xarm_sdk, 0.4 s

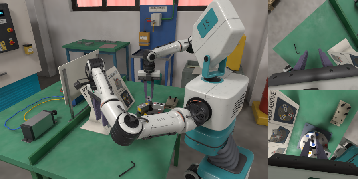R 430 29 142, 0 0 -100, -83 -56 0, 24. L 380 441 198, 0 0 -100, 99 -16 0, 50. Base. Camera -234 885 697, 61 -67 -42, -74 -67 -2
right.set_servo_cartesian([429.9, 29.2, 142.1, -180.0, 0.0, -56.2])
right.set_gripper_position(158)
left.set_servo_cartesian([379.7, 440.6, 198.3, 180.0, 0.1, 80.8])
left.set_gripper_position(330)
base.move(0.0, 0.0, 0.0)

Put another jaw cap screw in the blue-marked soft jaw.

right.set_servo_cartesian([414.4, -33.0, 160.2, -179.9, 0.0, -28.0])
left.set_servo_cartesian([379.5, 440.5, 198.4, 180.0, 0.1, 80.8])
base.move(-0.1, 0.0, 0.0)
